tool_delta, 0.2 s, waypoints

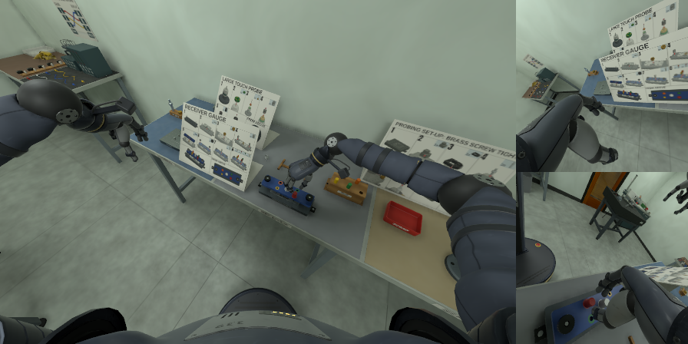R 153 562 390, 0 100 0, -98 0 -21, 25, tips 15 27 124, 24 66 125, 7 67 125, -10 40 65, -21 39 57. L -360 347 391, 1 100 0, 17 0 -99, 73, tips 15 -3 125, 24 -91 126, 6 -91 126, -10 -40 66, -21 -39 59. Base. Head 0 50. Camera 680, 0 77 64, 100 0 0

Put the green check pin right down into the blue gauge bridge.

R501483482500500524501t500499500i500501500m500501500r500501500l500500502 L500500500t500500500i500499500m500499500l500500500 B500500500
